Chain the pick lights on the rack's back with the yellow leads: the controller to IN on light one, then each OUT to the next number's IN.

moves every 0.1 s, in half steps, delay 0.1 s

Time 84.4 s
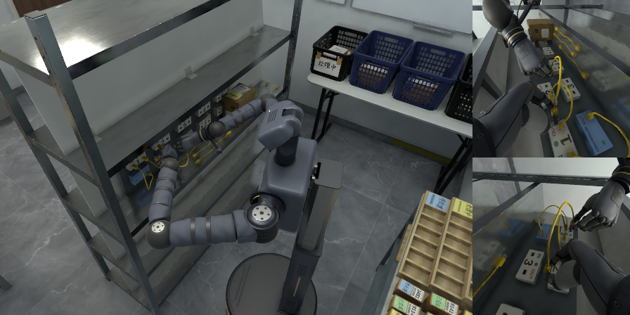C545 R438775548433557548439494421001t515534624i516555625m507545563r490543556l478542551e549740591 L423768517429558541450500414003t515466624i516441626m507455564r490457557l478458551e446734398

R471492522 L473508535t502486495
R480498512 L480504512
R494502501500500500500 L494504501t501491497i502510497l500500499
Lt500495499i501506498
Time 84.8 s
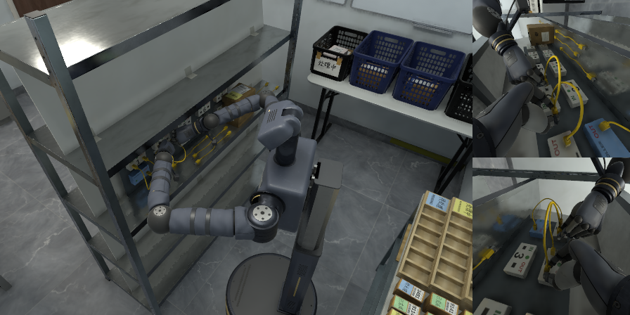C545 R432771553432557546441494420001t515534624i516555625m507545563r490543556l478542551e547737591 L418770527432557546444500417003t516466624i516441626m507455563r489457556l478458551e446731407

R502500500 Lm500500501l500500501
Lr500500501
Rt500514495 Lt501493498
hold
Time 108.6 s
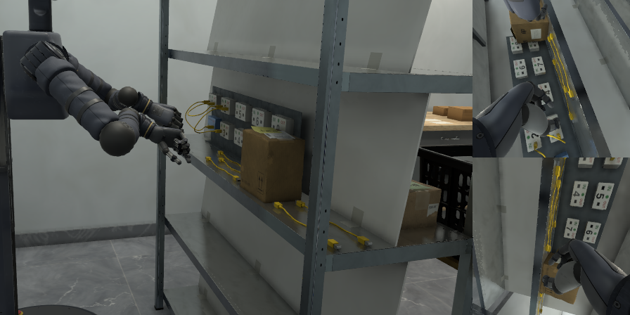C512 R465594667559557443570500571013t514527624i515567626m506543574r490540566l479539560e426565596 L454583738552557564422500563013t515473624i515433626m507457574r490460566l479461560e381563796

R499500503 L497500504
hold
hold
hold
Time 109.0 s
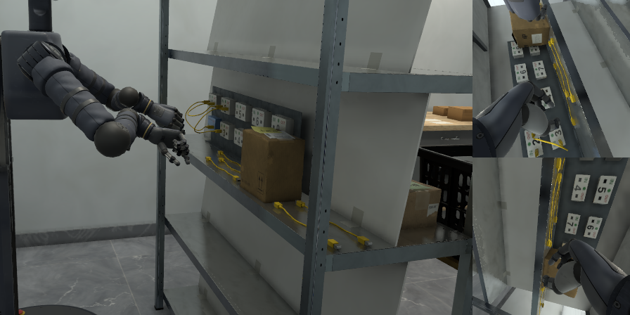C512 R465594665558557442571500570013t514527624i515567626m506543574r490540566l479539560e425565595 L454583736553557563423500564013t515473624i515433626m507457574r490460566l479461560e382563796

hold
R544502512500502500500 L514504502500498500500
R589506525500506500500 L531508504500496500500
R607508531500508500500 L540512504500496500500
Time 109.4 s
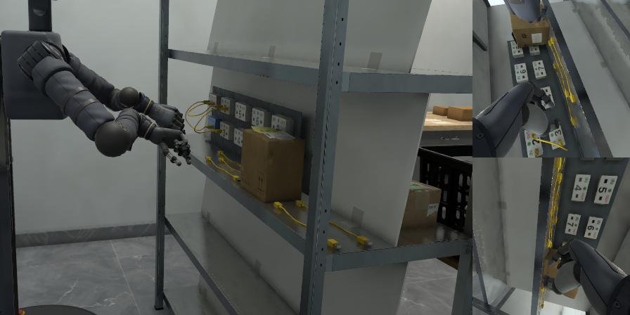C512 R471594667557557441572500569013t514527624i515567626m506543574r490540566l479539560e428565599 L456583737552557564422500563013t515473624i515433626m507457574r490460566l479461560e383563795

R609508530500508500500e531490549 L542512503500496500500
R609504526502512499500e532486555 L544512503500494500500
R607502522502516499500e530490563 L547512499499490498500
R605506512502524499500e527494571 L551516499499486498500
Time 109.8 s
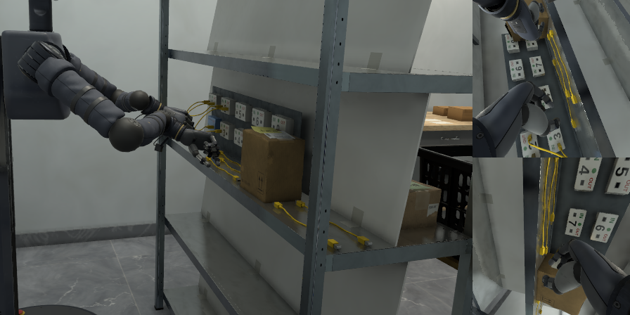C512 R494596673551557436578500563013t514527624i515567626m506543574r490540566l479539560e434563612 L466586738549557566420500560013t515473624i515433626m507457574r490460566l479461560e387564791

R601510505502530499500e525492581 L555518499500482500500
R595512506500532500500 L553516498500480500500
R589512511502532499500 L546514495499482498500
R559508511502524499500 L530510494499488498500
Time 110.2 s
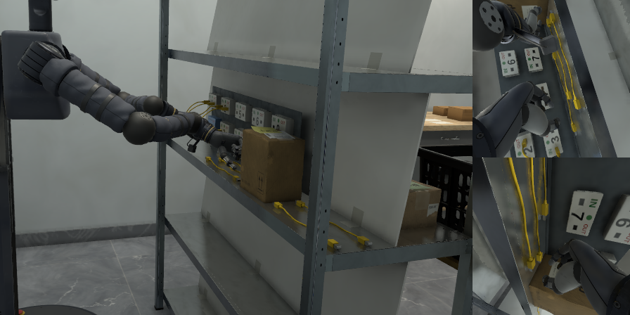C512 R513598674537557427589501546013t514527624i515567626m506543574r490540566l479539560e438561626 L476589738540557571413500549013t515473624i515433626m507457574r490460566l479461560e393565783

R523502506 L513502498
hold
hold
hold
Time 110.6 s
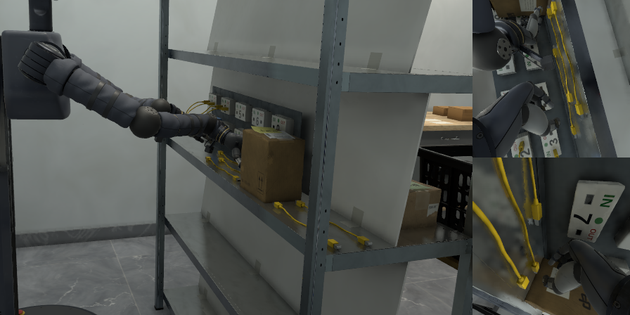C512 R521599676529557423593500536013t514527624i515567626m506543574r490540566l479539560e439559637 L480591738537557573410501544013t515473624i515433626m507457574r490460566l479461560e395565779

L500502500
R503502501
R502502499 L500502500
hold
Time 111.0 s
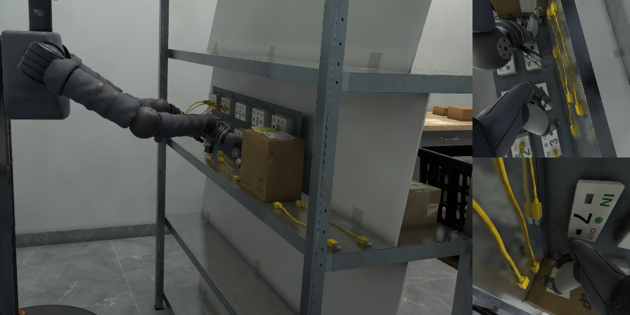C512 R521600675529557424593500536013t514527624i515567626m506543574r490540566l479539560e439559637 L480591737537557573410501544013t515473624i515433626m507457574r490460566l479461560e395565779

hold
hold
R499520498
R499536498
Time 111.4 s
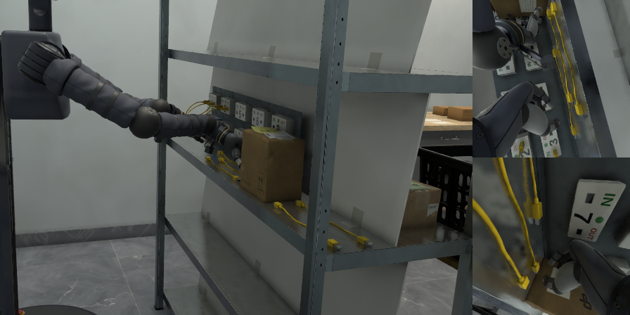C512 R521601675529557424593500536013t514527624i515567626m506543574r490540566l479539560e439560638 L480591737537557573410501545013t515473624i515433626m507457574r490460566l479461560e395565779

R500538500
R501528502
R500516500
hold
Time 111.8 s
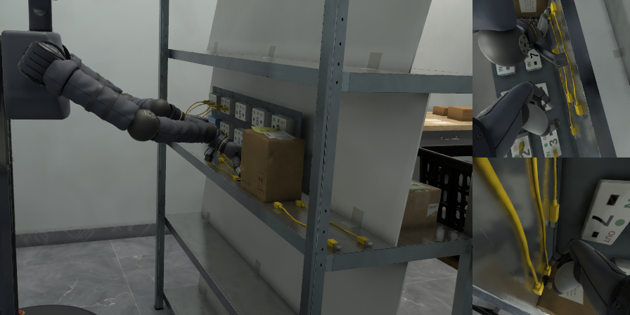C512 R521608675529557424593500536013t514527624i515566626m506543574r490540566l479539560e437562639 L480591737537557573410501545013t515473624i515433626m507457574r490460566l479461560e395565779

hold
Ri500500499
Rt501504500i501494499
Ri501494500
Rt501505500i501495500
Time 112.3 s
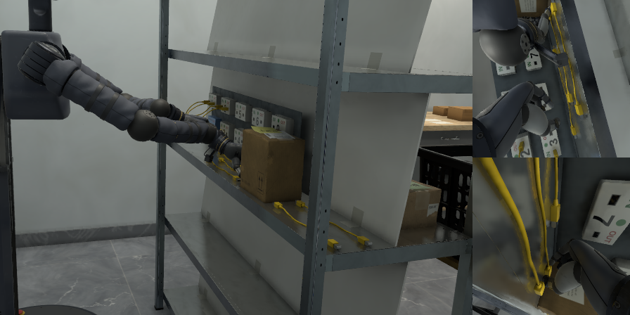C512 R521608675530557424593500536011t514528624i515565625m506543574r490540566l479539560e437562639 L480591737537557573410501545013t515473624i515433626m507457574r490460566l479461560e395565779

Rt500504500i500495500
R500500500t500504500i501494500
R500492500t500504500i501494500
R500484500500498500500t500502500 L502500499500498500500
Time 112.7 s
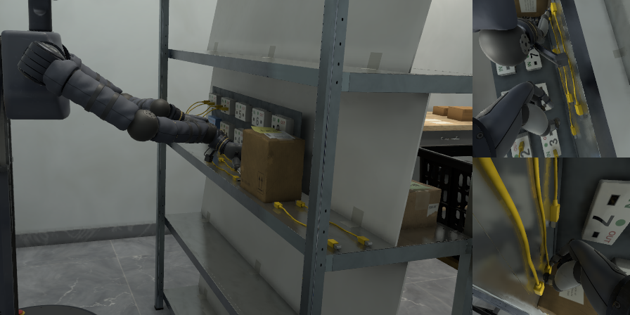C512 R521607675529557424593500536004t515533625i516560626m506543574r490540566l479539560e437562639 L480591737537557573410501545013t515473624i515433626m507457574r490460566l479461560e395565779

R496474502500486500500t501505499i501494498m500500499r500500499l500500499 L506504499500496500500
R491470504500472500500t501508497i501491496m500500497r500500497l500500497 L513508498500492500500
R488474504500466500500t501507497i501493497e503494434 L515510499500490500500
R487484502500466500500t501508497i501493497m500500497r500500497l501500497e501492435 L515510499500490500500
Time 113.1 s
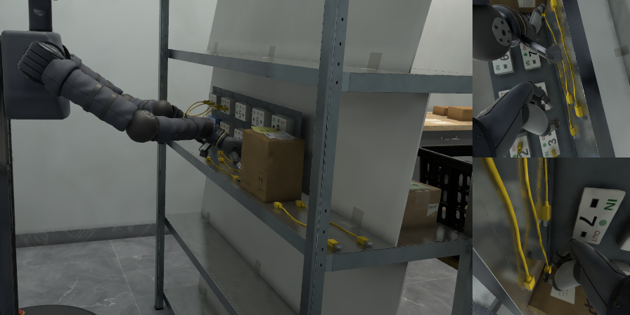C512 R520602676540557429587500549003t515533624i516558625m506544572r490540564l479539558e438562632 L482592737534558575409501541013t515473624i515433626m507457574r490460566l479461560e396566777

R488490504500466500500t501510497i501492497m500500497r500500497l501501497 L515510499500490500500
R488494504500466500500t501508498i501493498m500500497 L515508499500490500500
R488496504500466500500t501506499i501494499m500500497r500500497l500500498 L515508499500490500500
R490498503500466500500t501507498m500500497r500500497l500500498 L515508499500490500500
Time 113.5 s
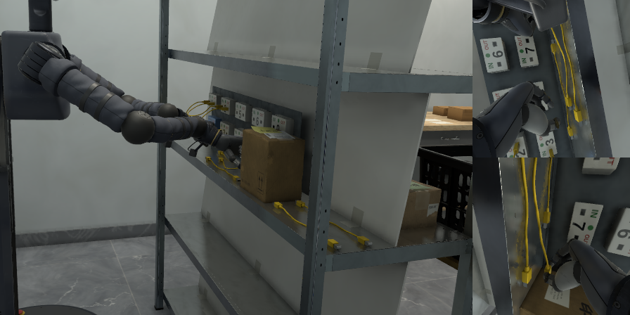C512 R518600677560557443569500572003t515533624i516559626m507544569r491540561l479540554e437560616 L486595737527558577405501532013t515473624i515433626m507457574r490460566l479461560e399566770

R490498503500466500500t501506498m500500497l500501498 L515510499500490500500
R490498503500466500500r499501499 L515510499500492500500
R490498503500466500500 L516510501502492499500
R490496503501466502500t500507498i501492497m500501499r499502499l500501500 L515508499502490499500
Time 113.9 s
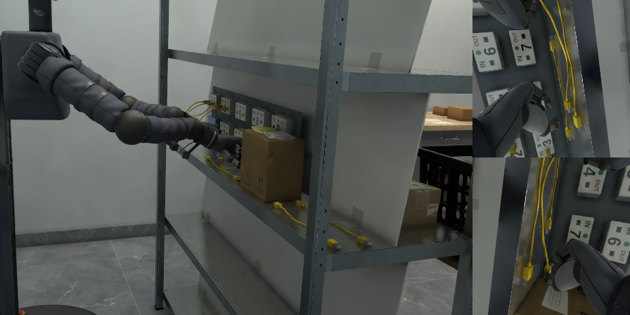C512 R516599678571557458551500586003t515533624i516559626m507544566r490541558l479541553e436558608 L488597737522558579404500526013t515473624i515433626m507457574r490460566l479461560e401566767

R492496502503466501500t501506499i501494498m500501498l500501499 L515508499500490500500
R492496502502466499500t501508498i501492497e495474462 L514508497498490501500
R492498502500466500500t501506499i501494498r500501499e499468467 L514508497500490500500
R493498504500466500500t500508498i501492498 L515510499500490500500
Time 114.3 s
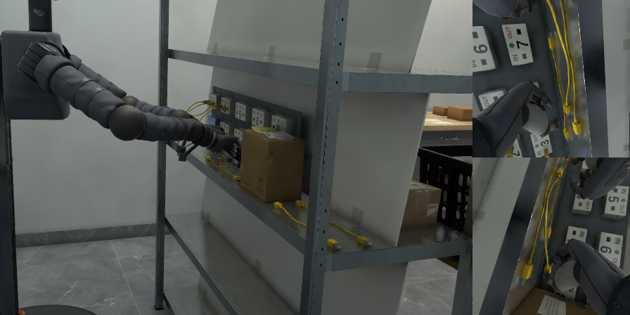C512 R515599680580557481523500597004t515533624i516559626m507545564r490542557l479542552e434552597 L492599737514557581402500517013t515473624i515433626m507457574r490460566l479461560e404565759

R495500503500466500500t500509497i501491497 L515512499500490500500
R494498501501468502500t501511497i502489496m500500499r500500499 L515510499500492500500
R496498500501480502500t501512497i502488496 L509504500500496500500
Rt501513496i502487495l500500499
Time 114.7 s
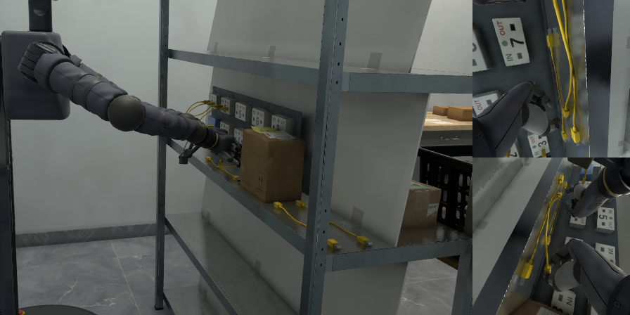C512 R514598681582557499502500600003t515534624i516559625m507545563r490543557l479542552e435546593 L495601737509557581401500511013t515473624i515433626m507457574r490460566l479461560e406564754

R500500500t501509497i501491497r500501499
Rt501505498i501494498
Rm500500501r500500501l500500501
hold
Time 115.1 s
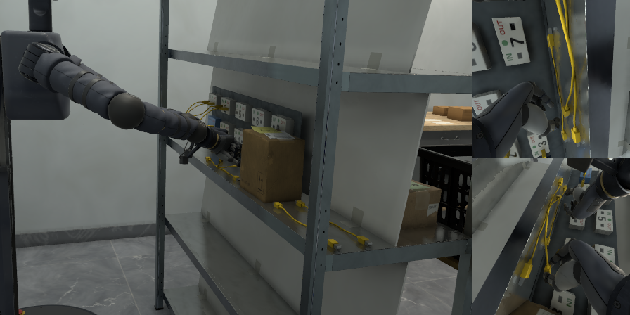C512 R514598681582557499502500600004t515533624i516559625m507545563r490543556l478542551e435545593 L495601737509557581401500512013t515473624i515433626m507457574r490460566l479461560e406564754

R499498498t500506499 L499500498
L499498498
hold
hold
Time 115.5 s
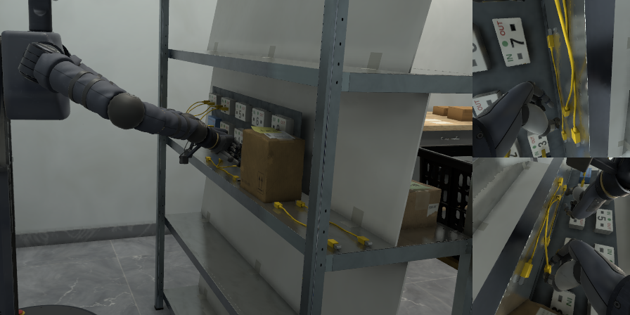C512 R513598681582557499502500600004t515533624i516559625m507545564r490543557l478542552e435545593 L495601737509557581401500512013t515473624i515433626m507457574r490460566l479461560e406565754

hold
L500518504500494500500e501498493
L500536509499490498500e504496487
L499536507e504496491
L499528503500498500500e502498495
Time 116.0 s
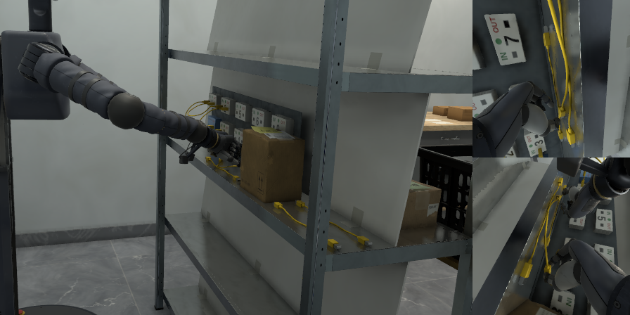C512 R513598681582557499502500600004t515533624i516559625m507545564r490543557l478542552e435545593 L495605738506557582400500508013t515473624i515433626m507457574r490460566l479461560e407564752

L498516501e501500497
hold
Lt501500500
hold
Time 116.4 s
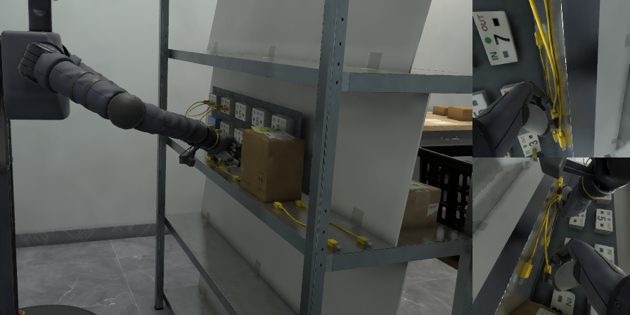C512 R513598681582557499502500600004t515533624i516559625m507545564r490543557l478542552e435545593 L494608738506557582400501507013t514473624i515433626m507457574r490460566l479461560e407564751

Lt501498500i500503500
Lt501495500i501506500
hold
Lt501495500i501507500
Lt501495500i501508500
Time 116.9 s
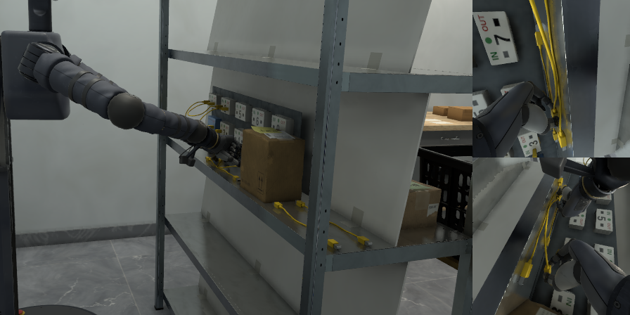C512 R513598681582557499502500600004t515533624i516559625m507545564r490543557l478542552e435545593 L494608738506557582400501507007t515469624i515437626m507457574r490460566l479461560e407564752

L499496503t500495500i501508499
L501486502t500495500i501510499e506488508
L500476500500510500500t500495499i501507498e506480530
L497470495500526500500t501490496i502511496m500500497r500500497l500500498e498482555
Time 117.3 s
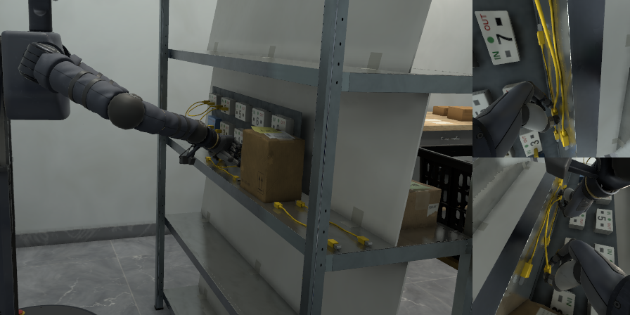C512 R514598681582557499502500600004t515533624i516559625m507545564r490543557l478542552e435545593 L495606738507557582400501508003t515467625i515441627m507457574r490460566l479461560e407563752

L496466496500534500500t501491497i501508497l501500497
L496468497500536500500t501490497i501509497m500500497r500500497
L498478501500526500500t502489497i502510497m500500497r500500497l501499497
L500490500m500500497r500500497
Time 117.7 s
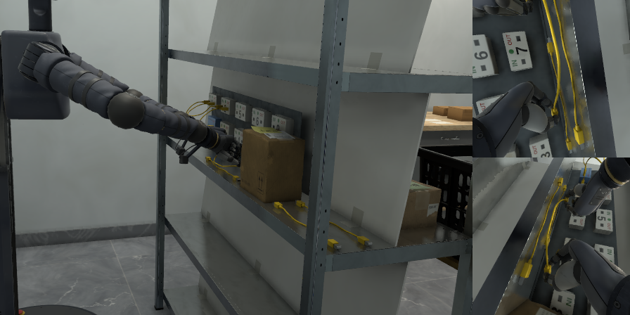C512 R513598681582557499502500600004t515533624i516559625m507545564r490543557l478542552e435545593 L495599737527557578405501532003t515467625i516442626m507456571r490460563l479461557e406560765

Lt501492498i501508498m500500497r500500497l500500498
Lm500500497r500500497l500500498
Li501508497m500500497r500499498
hold
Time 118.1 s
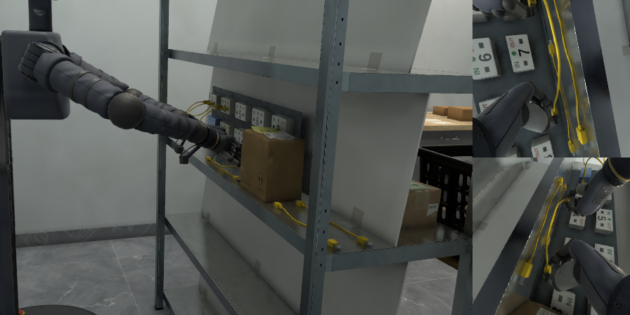C512 R514598681582557499502500600004t515533624i516559625m507545564r490543557l478542552e435545593 L495599737528557577406500534003t515467625i516441626m507456567r490460559l479460554e405559767

R493494521500494500500 L494500505500512500500m500499498l500499499
R488486551500488500500 L483502511500528500500r499499499
R483478569498484501500 L477502521500536500500
R480478575498482501500 L476500528497538499500t501491497i501509497r500499499
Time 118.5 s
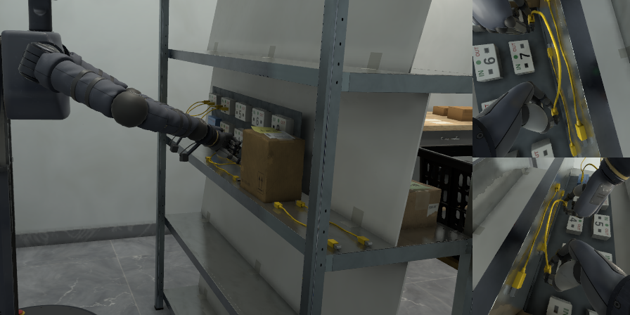C512 R512596688582557504496500600004t515533624i516559625m507545564r490543557l478542552e436544596 L493599738538557573411500546003t515467625i516441626m507455565r490459558l479459553e403559773

R482478572501482502500 L477502525497538499500t501489497i502511497m500500499r500499499l500499499e461482578
R486482565501482502500 L475504517500538500500t501488496i502512496r500499498
R487482567501482502500 L477504512500538500500t501490497i502511497m500500498l500499499
R484482575499482503500 L479504511498538501500t501488496i502512496l500500499
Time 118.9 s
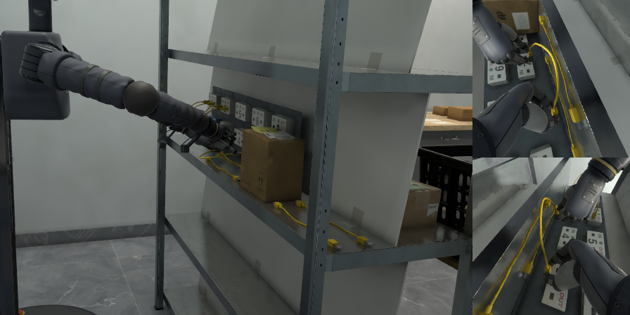C512 R508592704580558515482500598004t515533624i516559625m507545564r490543557l478542552e442538604 L488599742558557558429501570003t515466624i516441626m507455564r490458557l478458552e394556790

R477482588498482501500 L482496527498536501500t501487496i502513496r500499499
R472484595500484500500 L488484547499532498500t501486495i502515494
R469488598501488502500 L494472568499528498500t502485495i502516494
R466490598501490502500 L497464582498524501500i502515495
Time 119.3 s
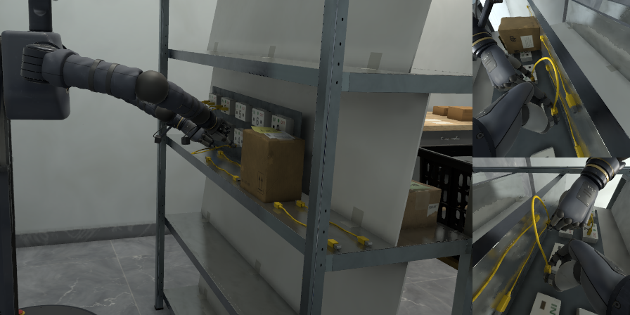C512 R503589724577559524470500595004t515533624i516559625m507545564r490543557l478542552e447532618 L485598749571557541449502586003t515466624i516442626m507455563r490457556l478458551e385550802

R463494595500490500500 L502456593498520501500t502486496
R460494594500492500500 L506454597500516500500t502485495
R481496570 L516466577500508500500i503515494
R514502536500498500500t501507498i501495499m500499501l501499501 L529486539t501485495i503517493
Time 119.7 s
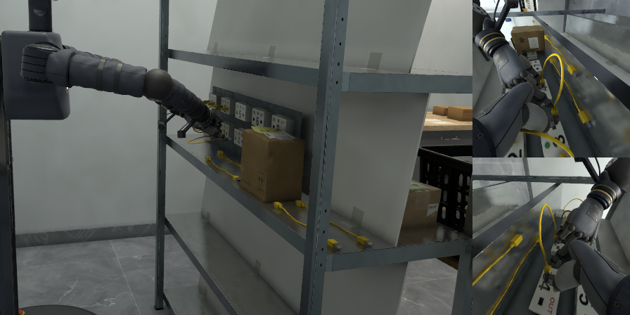C512 R494587745575559529464500593004t515533624i516559625m507545564r490543557l478542552e448531635 L486588768576557531461502592003t515466624i516442626m507455563r490457556l478458551e377533813

R525504510 L525500510t501488496i502514495
Lt500492498i501510497
Ri501494498 L502500499t500493498i501509497m500500501r500500501
Lr500501501l501500501
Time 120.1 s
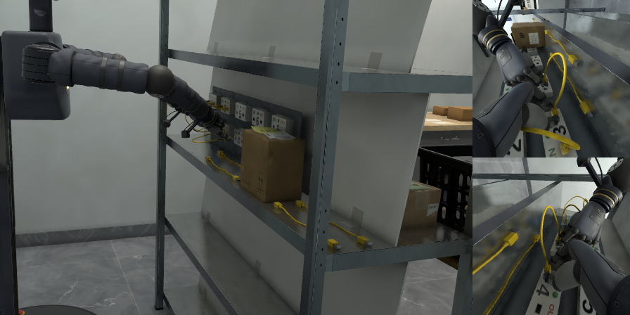C512 R498588747575560529464500593003t515534624i516560626m507544565r490543558l479541553e448529641 L490588771576557530462502592003t515467624i516442626m507455563r490457556l478458551e379528812

Lt501492498m500500502
Lr500501501l501501501
hold
R502500499 L502502499
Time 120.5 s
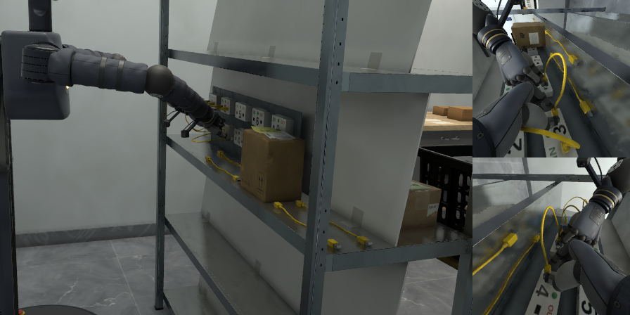C512 R498588748575559529463500593003t515534624i516559626m507544565r490543558l479541553e448529641 L490588771576557530462502592004t515468625i516442626m507455565r490458557l479459552e379528812

hold
hold
hold
R500500500
R502500499503500501500 L501500497
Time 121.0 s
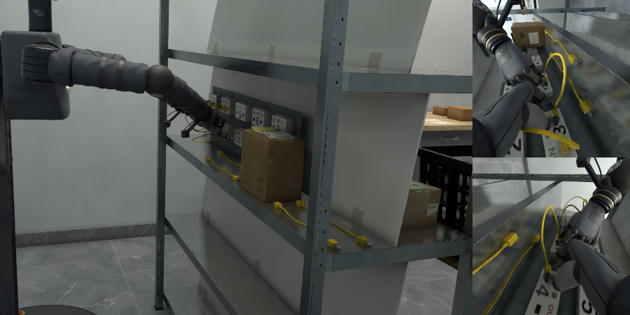C512 R498588748575559529463500593003t515534624i516559626m507544565r490543558l479541553e448529641 L490588771576557530462502592004t515468625i516442626m507455565r490458558l479459552e380528812

R508500498506500504500 L503500496497500499500
R513500500508500503500 L504502496495498498500
R514500502505500502500 L508502498
R513500503 L510500502
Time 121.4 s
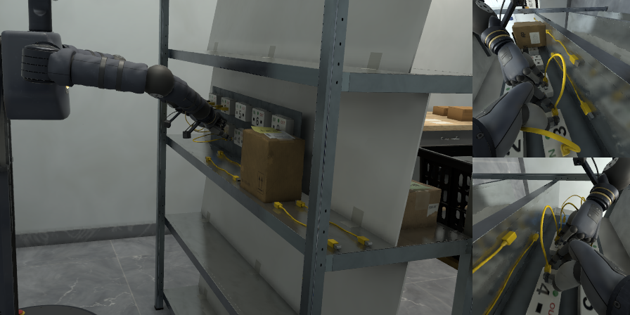C512 R500588748574559532464496593003t515534624i516559626m507544565r490543558l479541553e448529641 L491588771576557530461504592004t515468625i516442626m507455565r490458558l479459552e380530812

hold
Ri500493498
R504500498t501507498 L503500501
Rt501506498i500494498 Li501508498
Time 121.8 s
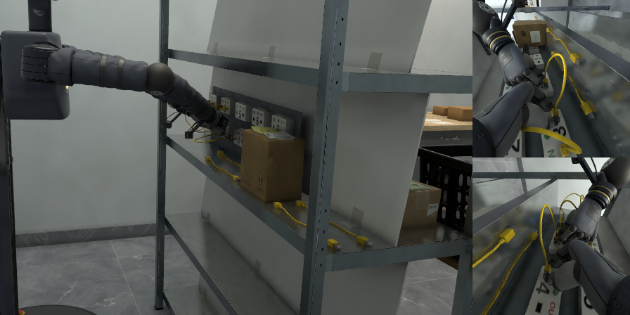C512 R501588748574559532463495593003t516534624i516559626m507544565r490543558l479541553e448528643 L492588771576557530461505592004t515468625i516443626m507455565r490458558l479459552e380530811

Rt501507498i501493498 L502500499t501490497i502510497
Rt501509497i501491497m500501499l500501499 Lt501489497i502511497m500500499r500499499l500499500
Rt501513496i502486496 Lt501484495i503516494
Rt503522492i504478491 L504500500l500499499
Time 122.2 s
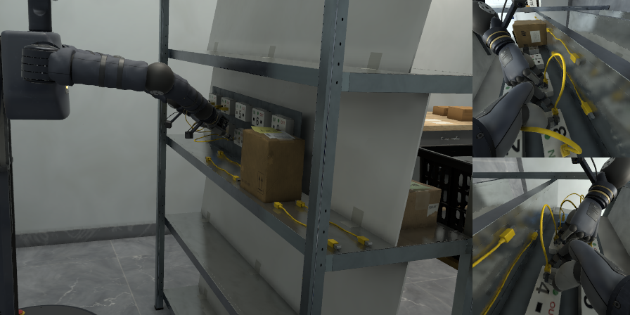C512 R501588748574560532463495593003t516534624i516559625m507545564r490543558l478541552e448527643 L492588771576557530461505592004t515468624i516443626m507455564r490458557l479459552e380530811

R504500500t504530487i506470486r500500499 L508500503t501483494i502517493
R512502501t504530486i506470485 L512500505t502481494i503518493m500500499
R519502502i506469485m500500499 L517500507t502478492i504521491r499500499
R524502504i506469484 L521500514t502475491i504524489
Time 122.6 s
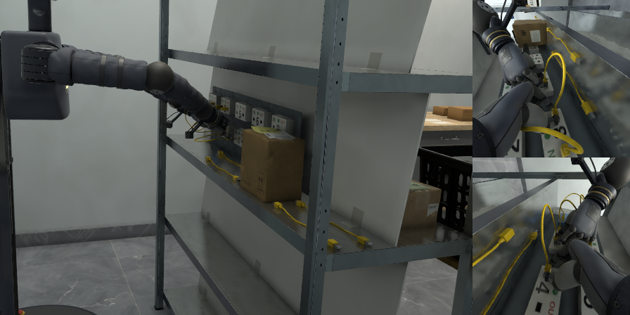C512 R501587748574560532463495593001t516536624i516559626m507545564r490543557l478542552e448526644 L493588771576557530461505592003t515467624i516443626m507455564r490457557l478458551e381529811

R530502503r500501499 L524502517t502472488i504527486
R532504502 L527502518t503469487i506530485
R530506503 L526506516t503467486i506532483
R527504500
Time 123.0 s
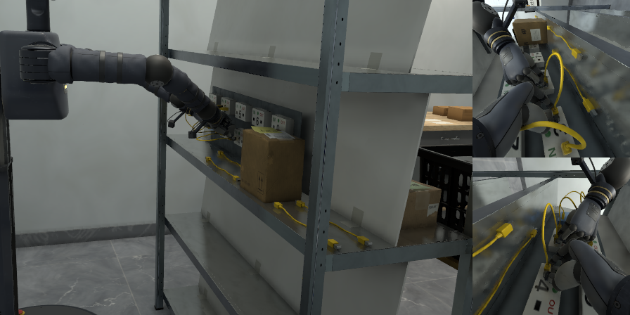C512 R504587749573560533463495593001t518536623i517559626m507545563r490543556l478542551e447522650 L495588772577557529462505592002t516467624i517443626m507455563r489457556l478458551e384527809

R522504500 L520504512t503467485
R511504499 L512504505
R500504500 L502502499
R496502500 L498502496
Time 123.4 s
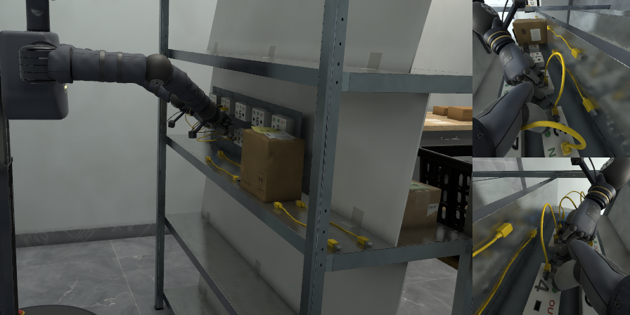C512 R504587749573560533463495593001t517536623i517559626m507545563r490543556l478542551e447522649 L494588772577557529461505592002t516467624i516443626m507455563r489457556l478458551e383528810

R495502498 L497502495
Rt502529487l500500499
Rt501522491i504476489m500500499
R497500499t502525490i505473488 Lt503469487i506530485
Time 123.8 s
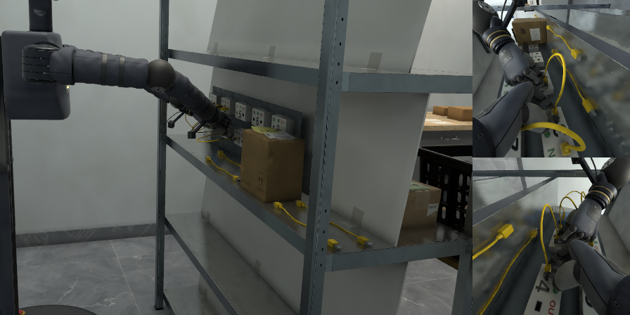C512 R503588749574559532464495593002t515535624i516559626m507545563r490543556l478542551e448525646 L494588772577557530461505592002t515467624i516444626m507455563r489457556l478458551e382529810

Rt503528488i506470486 Lt504467485i507532483
Rt502519493i504480492 Lt504468487i507531484
R502498499t501505499i501495499 L501500497t503478492i504520491m499500502r500500502l500500501
R499498498t500499500i499501500 L499498498t501495498i501501498m499501504r501502506l501502505
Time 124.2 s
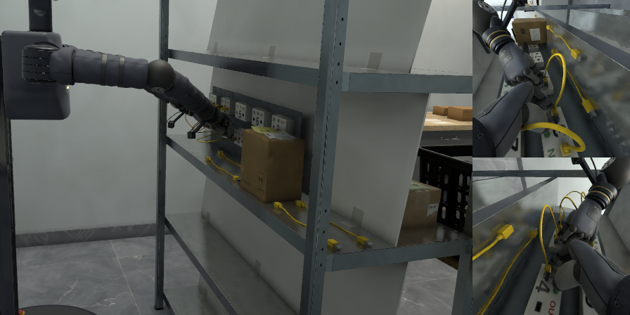C512 R503587749574559532464495593002t516535624i518559626m507545562r490543556l478542551e448525646 L494588772577557530461505592003t515467625i516444626m507455563r489457557l478458551e382529810

R488494495t500498500i499503500 L488492495t500505500i499491500m499501510r501502508l501502507
R475486486t500497499i499503499 L472484489t500506500i499490500l501502506
R457474472t500496499i499505499m500500502r500499501l500500501 L450470485t501506500i499490500r500501504l500501504
R453468463t500495500i499505499m500497504r500498503l501498503 L437458487i499496500m500500502
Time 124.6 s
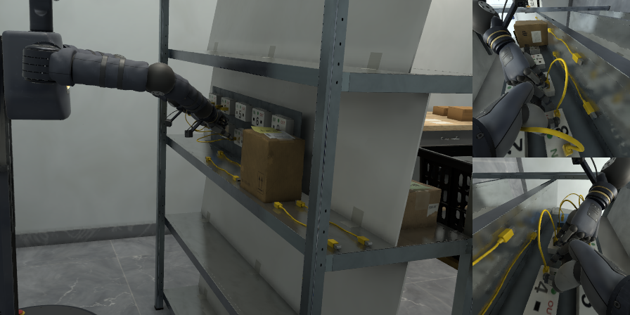C512 R499586747574560532464495593007t515532624i516562626m507545562r490543556l478542551e448527642 L490586771576557530461505592011t515472624i515435625m506456573r490459564l479461558e380529812

R474472462m500500505r500496505l500499504 L442436482500498500500t500501500m500500501e457462526
R495482464m500498505r500498506l501498506 L451422478500496500500t500499500i500501500
R499486462m499500507 L453418477501494502500
R492488457499500498500i500499500r500500502l500500503 L447418475501492502500
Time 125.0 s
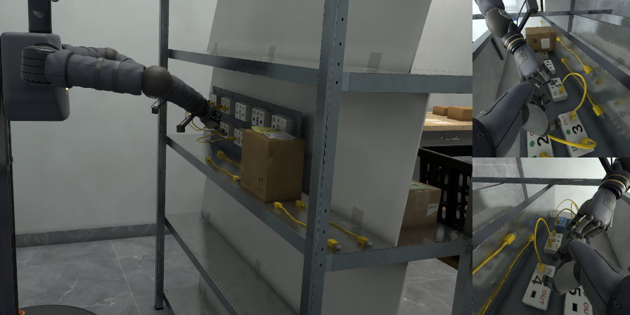C512 R495580739574559532464495593012t515527624i515567625m507543568r490540562l478539556e449529629 L478572766576557531459505591014t515473624i515433625m506456574r490460566l479461560e371522817

R485488447m500501504r500500502l500500502 L441420472500490500500
R479494437497500499500r500500502 L438428471501486502500
R477502424497500499500m500501502r500500502 L440448474501478502500
R485514418499500498500r500500502l501500501 L450480480501470502500
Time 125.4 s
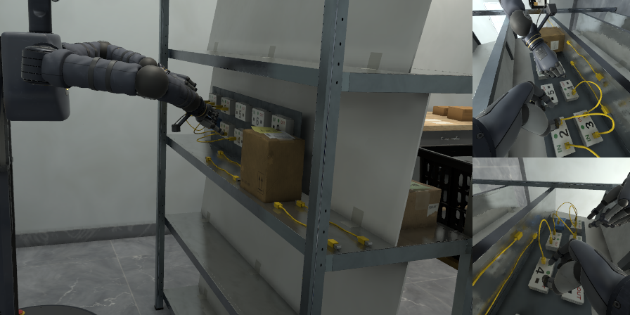C512 R490579724575559531464497593013t515527624i515566625m507543573r490540565l478539559e446528612 L463554760571557540448504586013t515473624i515433625m506456574r490460566l479461560e363515820

R505526426499500498500 L471522492501466502500
R528534441497500499500 L494556501501464502500
R553540458497502499500e496490491 L510580506501464502500e561536474
R568544470497502499500e508482521 L520594508503466501500e566546467
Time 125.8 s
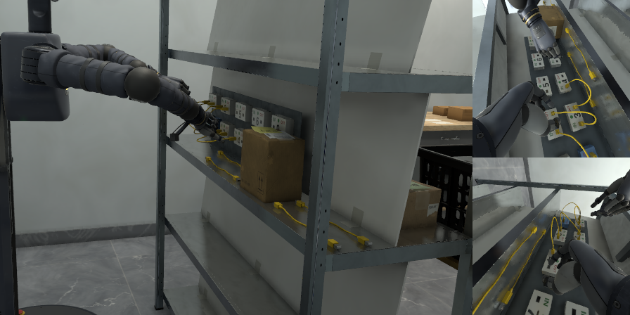C512 R496585710576558530464498593013t515527624i515566625m506544574r490540566l479539559e444528604 L459564760557558558428503569013t515473624i515433625m506456574r490460566l479461560e372521816

R577550479 L520598508503468501500e560556463
R583548483499500498500 L515598508503470501500e551558463
R586544484 L511592508503470501500e545552464
R574542487 L505578506501476502500
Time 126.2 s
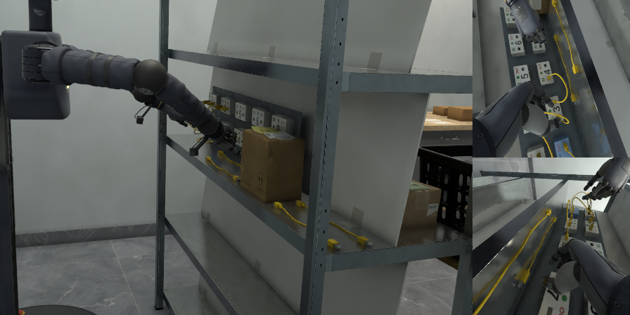C512 R512595706576557530464499593013t515527624i515566625m506544574r490540566l479539559e447524612 L462583762543557569415501552013t515473624i515433625m506456574r490460566l479461560e382530811

R542522495 L502544504501488502500
hold
hold
L497496499500500500500
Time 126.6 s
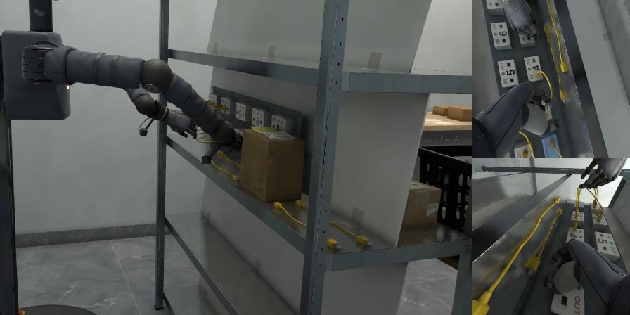C512 R519599705576557530464499593013t515527624i515566625m506544574r490540566l479539559e448524622 L462591763537557573411500545013t515473624i515433625m506456574r490460566l479461560e386536806

R500500500499500498500
hold
L501500502
hold
